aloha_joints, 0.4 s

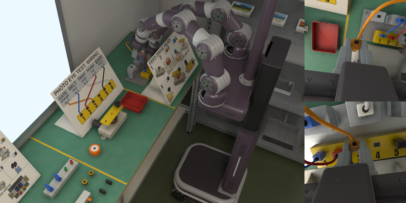R joints -2 47 38 61 -3 21 7, 570 -173 77, 23 -1 -97, -2 -100 1, 17. L joints -20 21 38 67 -9 38 26, 554 36 269, 30 0 -95, -1 -100 0, 17. Torso joints 813. Base. Camera -163 1304 1456, 29 -61 -73, -90 -45 1
[-0.343, 0.372, 0.662, 1.167, -0.163, 0.657, 0.449, 0.18, -0.041, 0.828, 0.665, 1.057, -0.059, 0.361, 0.114, 0.18, 0.813, 0.000, 0.000, 0.000]

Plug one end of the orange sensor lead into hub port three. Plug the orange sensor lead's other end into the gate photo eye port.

[-0.344, 0.374, 0.661, 1.166, -0.164, 0.658, 0.449, 0.00, -0.032, 0.850, 0.665, 1.044, -0.053, 0.352, 0.100, 0.12, 0.813, 0.000, 0.000, 0.000]
